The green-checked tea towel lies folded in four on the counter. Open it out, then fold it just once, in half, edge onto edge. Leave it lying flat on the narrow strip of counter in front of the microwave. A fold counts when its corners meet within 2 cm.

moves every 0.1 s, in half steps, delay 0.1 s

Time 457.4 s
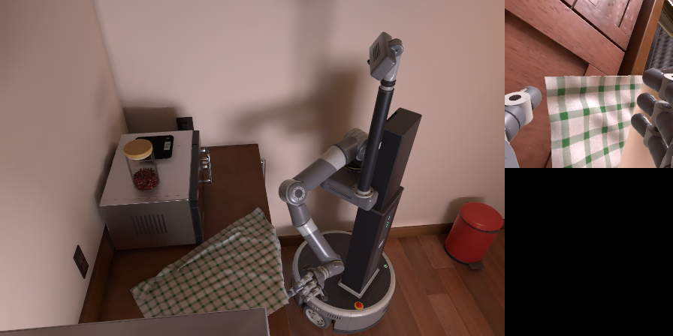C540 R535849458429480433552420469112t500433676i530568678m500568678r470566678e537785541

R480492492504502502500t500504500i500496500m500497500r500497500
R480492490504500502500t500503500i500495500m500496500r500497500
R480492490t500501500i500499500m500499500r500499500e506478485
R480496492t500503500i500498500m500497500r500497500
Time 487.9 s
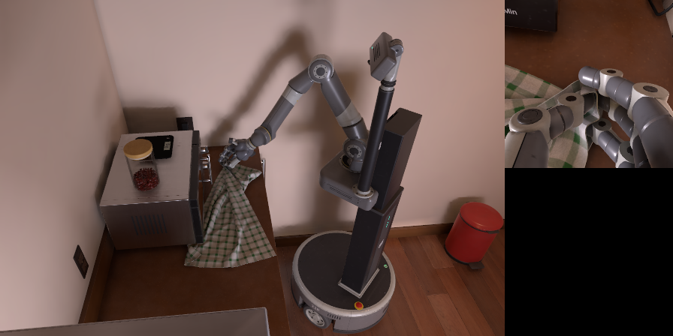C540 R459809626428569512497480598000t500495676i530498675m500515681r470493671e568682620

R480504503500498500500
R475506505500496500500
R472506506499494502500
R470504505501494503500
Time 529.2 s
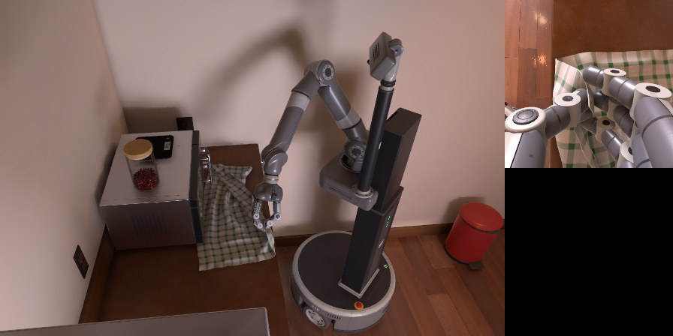C540 R504791501484584448402479495000t500491676i530502677m500513681r470500677e564681606

R478442491517502502500
R475442487517502502500t500505498m500491496
R474448489516502504500i500499499m500490496r500499499
R477454493514502503500t500507497
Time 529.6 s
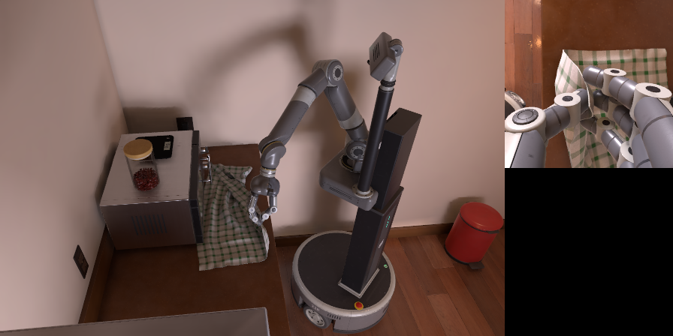C540 R498778499482589459403478494000t500491675i530502677m500512680r470500677e571676598

R475468492514502503500t500506498
R473482491514502503500t500505498i500501500
R470494489512502504500i500500501
R467498490511502506500
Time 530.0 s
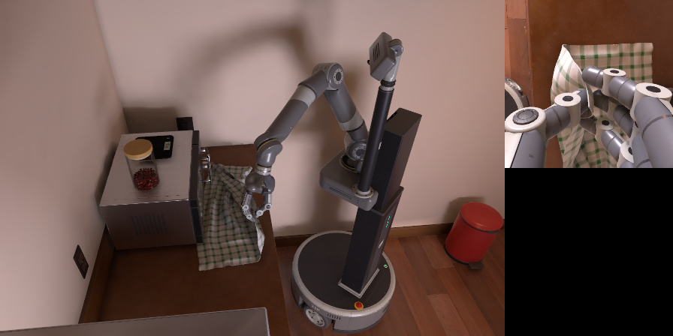C540 R493772497480593469403476493000t500491675i530501676m500512680r470499676e570677592

R467504490511502506500t500504499i500501501m500491497r500501501
R467506485511502506500
R463508485511500506500
R460508486511500506500t500504498i500500499
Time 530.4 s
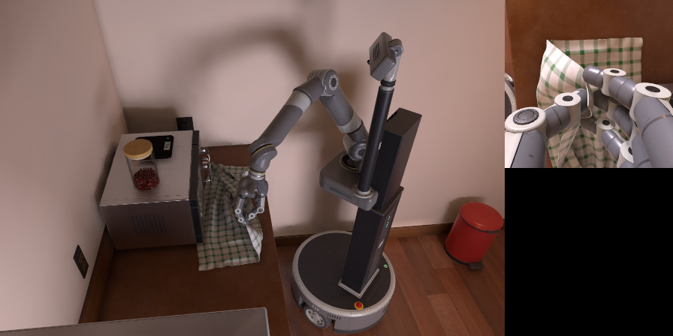C540 R485773495476594476404474492000t500491676i530502678m500513681r470500677e565680586

R461510484508500506500
R464512482508500506500
R464510482508500506500
R462510483508500506500i500500501
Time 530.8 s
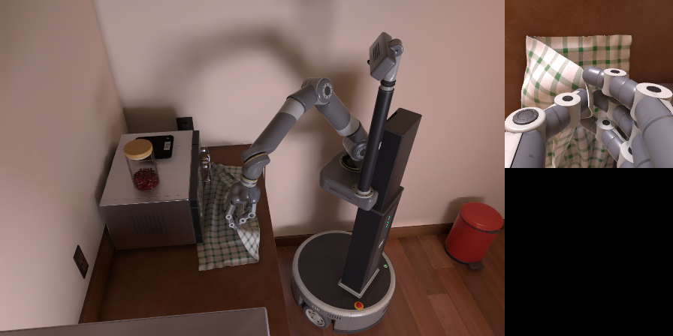C540 R477776492473595482405471490000t500491676i530502677m500512681r470500677e558686579

R464512486505500507500
R470514484505500507500t500505498
R471518483505500507500t500504498
R468526479503500506500
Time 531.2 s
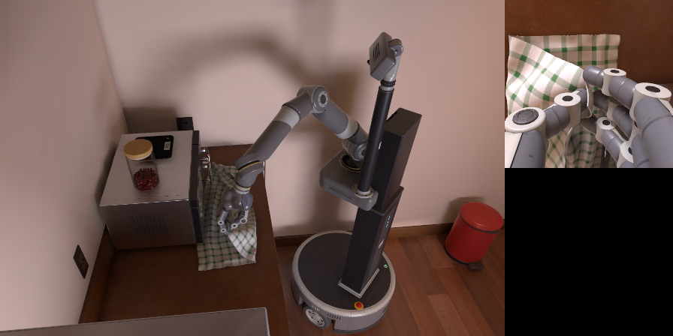C540 R469778488469594487406468489000t500491676i530502677m500512681r470500677e554691572

R463534481503500506500
R463538481503498506500t500505498
R464542482503498506500e473538477
R467542481501500507500t500506497i500499499m500490496
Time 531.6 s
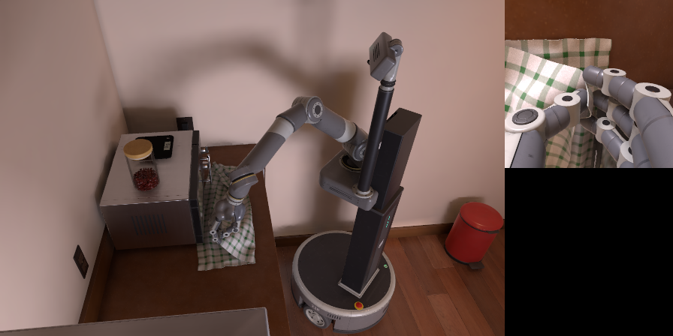C540 R460786483465593490408464486000t500491676i530502677m500512681r470500677e549699565

R471540483501500507500t500505498i500500499m500491496
R479534485502500505500
R485526490
R490516493500500504500
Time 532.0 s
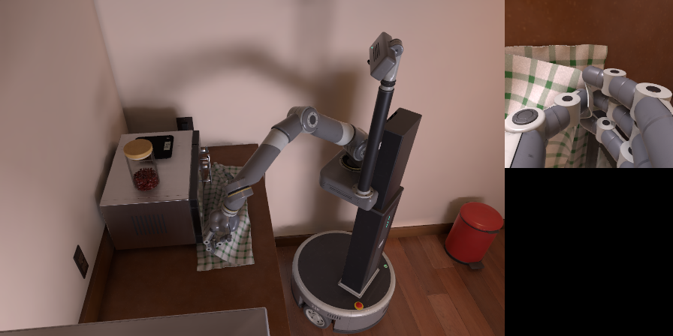C540 R454795480462592492409461486000t500491676i530502677m500512680r470500677e544706560

R495506497i500500501
hold
hold
hold
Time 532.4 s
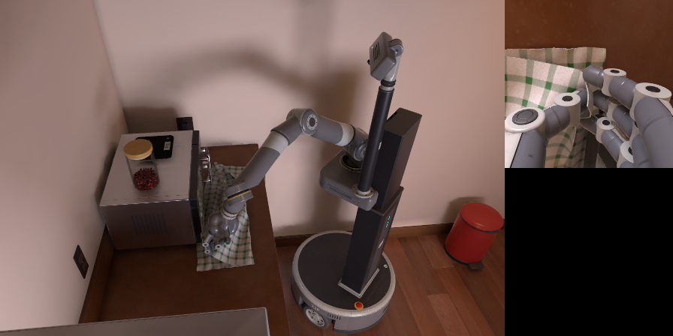C540 R453796479461592492409460486000t500491676i530502677m500512680r470500677e544708559

hold
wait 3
R498502499501496498500
R493504496503490499500
R488512494503484499500
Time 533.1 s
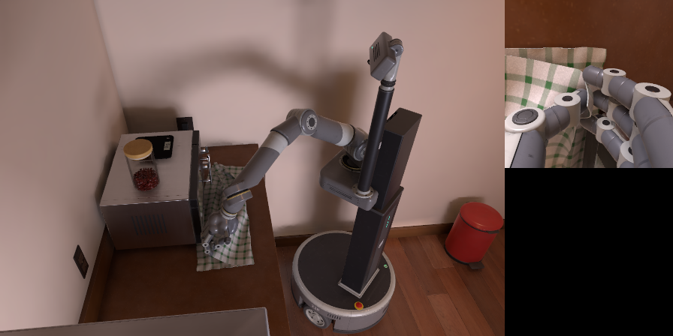C540 R453796479461592492410460485000t500491676i530502678m500512680r470500677e543708559

R487518491504478500500
R483520489504476500500
R484520487504476500500
R485522490502478501500i500500499
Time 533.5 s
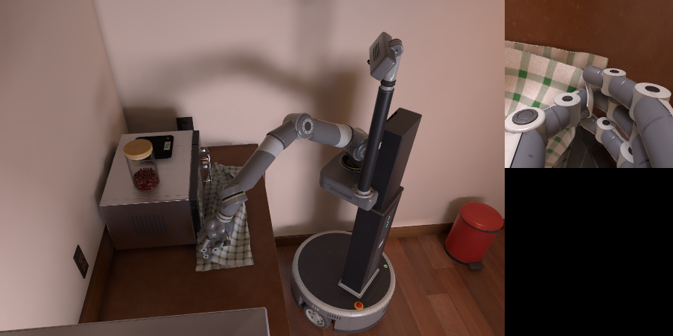C540 R450800477463592489413461470000t500491675i530502678m500512680r470500677e540713558

R487522491502480501500
R488516494502484501500
R492514494500490500500
R493516496499492502500
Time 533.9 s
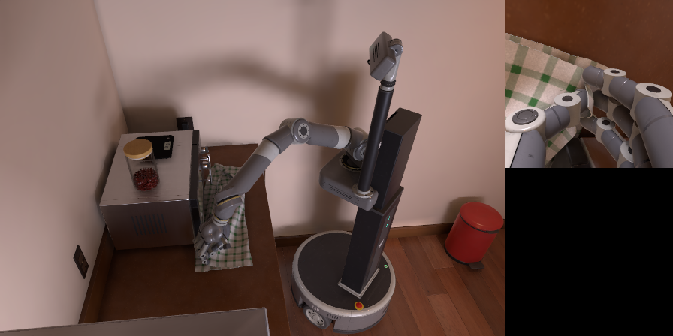C540 R447805474465592485419462455000t500491676i530502677m500512680r470500677e537718558

R493518496499492502500
R493516496500492500500
R495512497500494500500
R499510497500496500500
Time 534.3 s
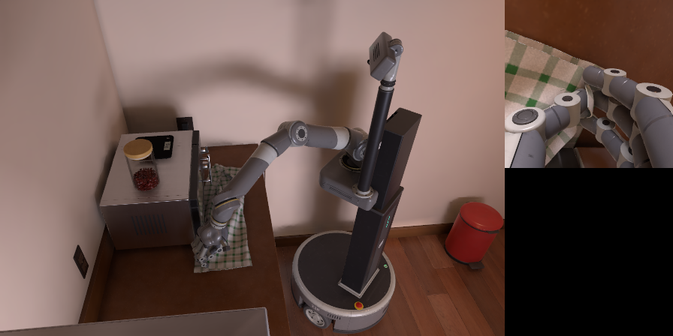C540 R446809473465592483422462451000t500491676i530502677m500512680r470500677e535722558

R501508498500496500500
hold
hold
hold
hold
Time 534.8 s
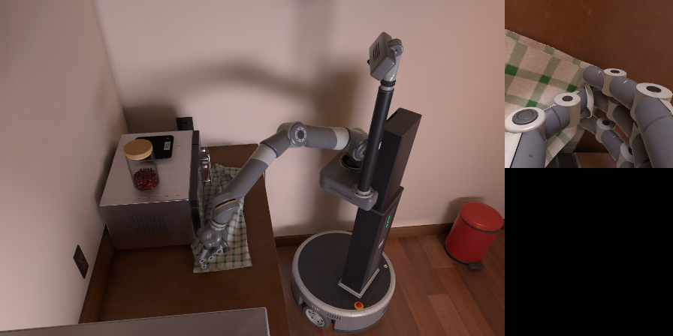C540 R446810473466592483423462449000t500491676i530502677m500512680r470500677e535723558

R498498499t500504499i500500501m500491497
R497496496499500502500t500502499i500502501m500493497r500503500
R496496495498498504500t500494500i500510501m500500497r500511501
R494494495t500497500i500507501m500497498r500509501
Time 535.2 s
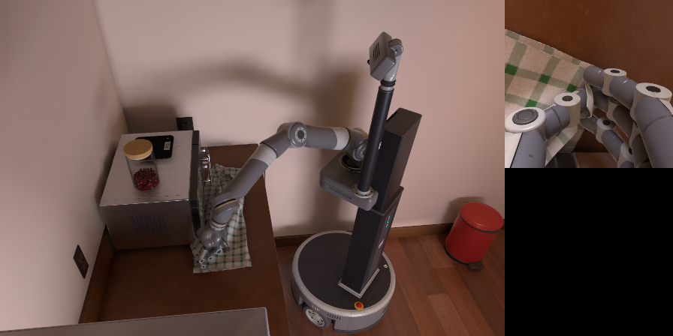C540 R445810472465592482423461449000t500491676i530503677m500512680r470501677e535723558

R491494495498498504500t500488501i500514501m500506498r500515501
R490496493498498504500t500494500i500505500m500503499r500506500
R489496494498498504500t500487500i500511500m500511499r500512500
R491496495498498504500t500497500i500503500m500503500r500504500
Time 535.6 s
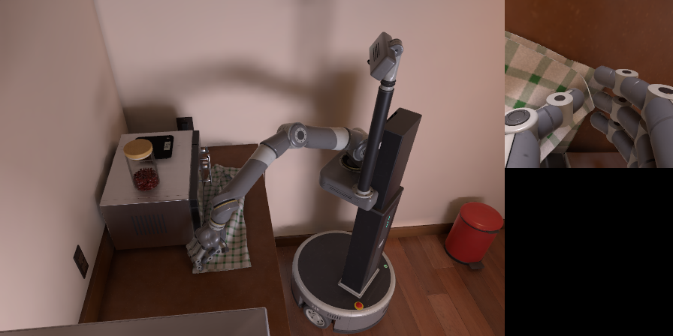C540 R443809471463591481425459448010t500482676i530514678m500515678r470514678e535724557

R495498497t500491500i500511500m500510500r500510500
R496498498499500502500r500507500
Rm500506500
hold
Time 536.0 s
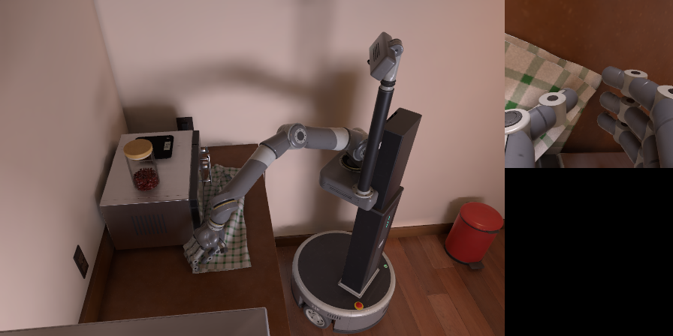C540 R442808470462590480426457448027t500474676i530524678m500524678r470524678e535724557

Rt500499500
hold
Rt500499500i500501500m500501500r500501500
R504492502
R506482501501502498500t500498500i500501500m500501500r500502500
R512468502502504496500t500499500i500501500m500501500
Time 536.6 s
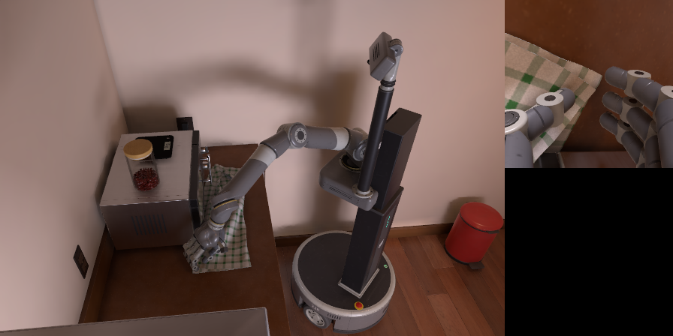C540 R442808470462590480426457448031t500472676i530526678m500526678r470526678e535724557

R517460502504504497500t500498500i500502500m500502500r500502500
R520460506505504496500
R522466509503506495500t500498500i500502500m500502500r500502500
R526474511502508492500
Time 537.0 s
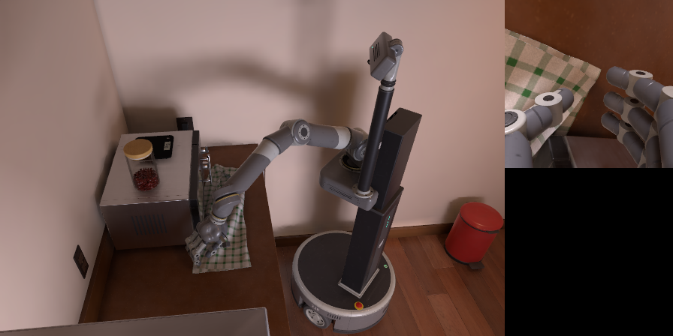C540 R446799471464592483423460450035t500470676i530528678m500528678r470528678e537719557

R532480512502510492500t500498500i500502500m500502500r500502500
R539482516503512490500e509476514
R546482519502512488500t500498500i500502500m500502500r500502500
R548482520500514487500
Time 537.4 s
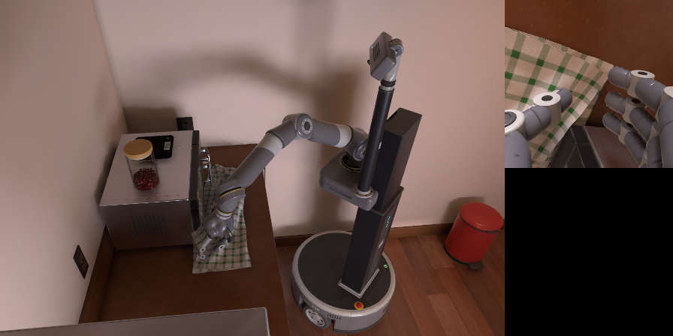C540 R454795474469594487417466456038t500468676i530530678m500530678r470530678e540714559

R553484520501516485500t500497500i500502500m500502500r500502500
R556486518503518486500t500498500r500502500
R553486519503518486500t500497500i500503500m500503500r500503500
R551488519503516486500i500502500m500502500r500502500
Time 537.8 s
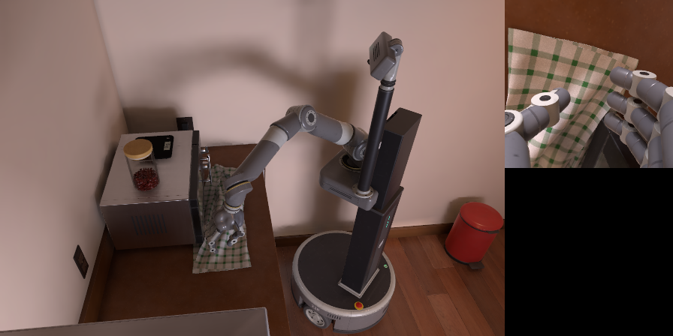C540 R464792479476597490410474466042t500466676i530532678m500531678r470532678e543707562

R548490520502516488500t500498500i500502500m500502500r500502500
R540490518501514489500
R535490516503510490500t500498500i500502500m500502500r500502500
R524494510502508492500
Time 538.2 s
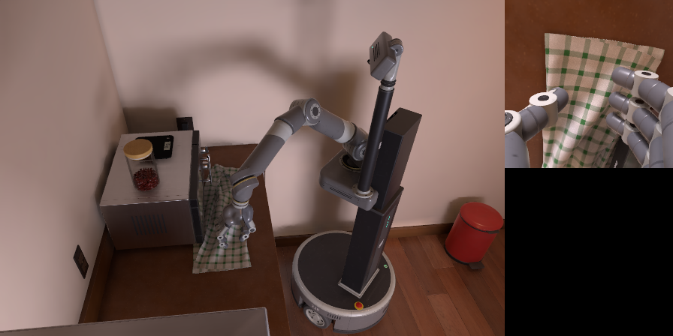C540 R475790483484599494404483477046t500464676i530534678m500534678r470534678e547701565

R516498504
R508498502501502498500
hold
hold
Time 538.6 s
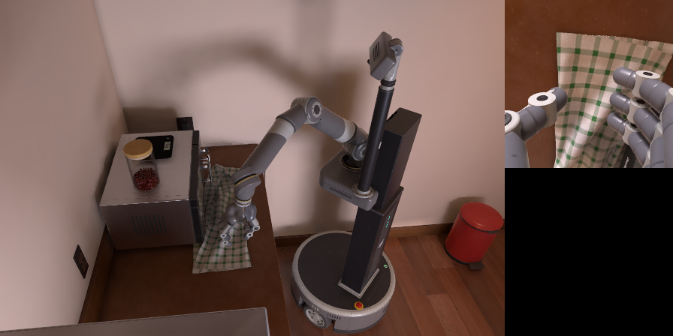C540 R478789484486599495403486480049t500463676i530535678m500535678r470535678e548699565

hold
R504506500500500496500t500501500i500499500r500499500
R509512500501502494500t500504499i500498500m500498500r500498500
R513522500502504492500t500502500
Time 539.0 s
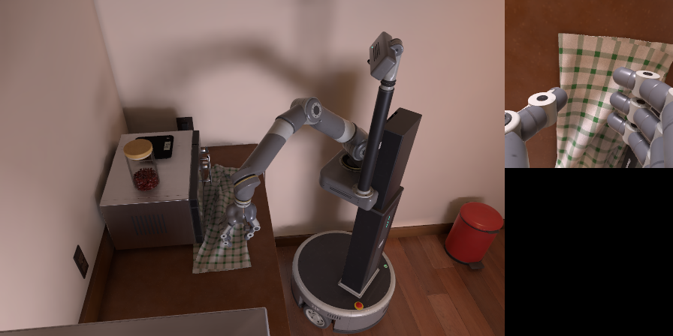C540 R479790484489599495403488480049t500463676i530535678m500535678r470535678e547700565

R519530498501504489500t500504499i500498500r500498500
R522536500503504486500t500501500i500499500
R526538502504506484500t500499500
R529540501502506483500t500499500
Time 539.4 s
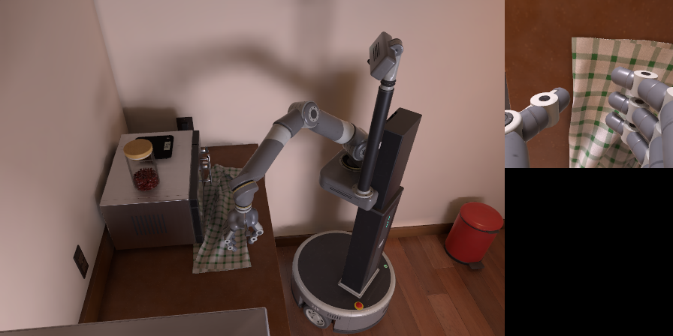C540 R483796484496600497402495483044t500466676i530533678m500533678r470533678e545703563

R529540501502506483500
R522538500503504486500
R521536499502504488500
R515526501503504490500
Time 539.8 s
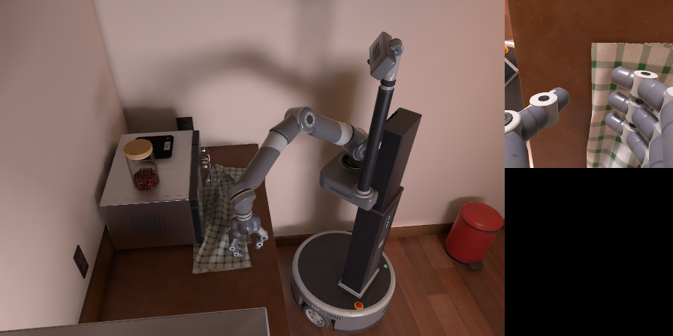C540 R489806484509600499401509487045t500465676i530533678m500533678r470533678e542708562

R510514503501502494500
R504506500
hold
hold
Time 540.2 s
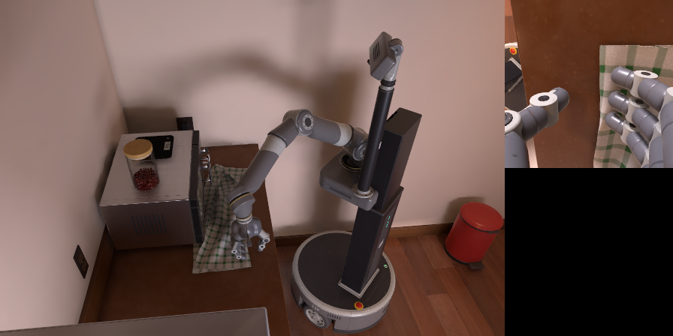C540 R491809485513599500401513489045t500465676i530533678m500533678r470533678e540711561

hold
R500500500
R500504500
R500510500
R502512501
R502508501
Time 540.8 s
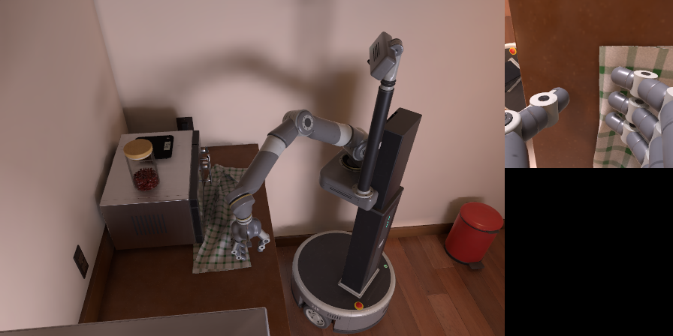C540 R491810484513599500401513489045t500465676i530533678m500533678r470533678e540711561

R500506500
R500506500
R500504500
R500502500
